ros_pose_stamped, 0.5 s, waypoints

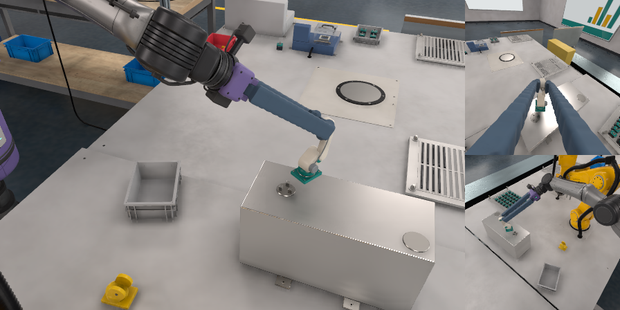R 1162 73 416, 48 63 -62, 79 -61 -1, 18. Camera 1256 -675 912, -28 73 -63, 93 37 0
pose: {position: {x: 1.1615, y: 0.0735, z: 0.4161}, orientation: {x: -0.807, y: -0.396, z: -0.391, w: 0.196}}
gripper: {position: 0.0177}

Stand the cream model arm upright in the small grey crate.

pose: {position: {x: 0.9579, y: 0.0816, z: 0.4234}, orientation: {x: -0.825, y: -0.365, z: -0.392, w: 0.178}}
gripper: {position: 0.0002}
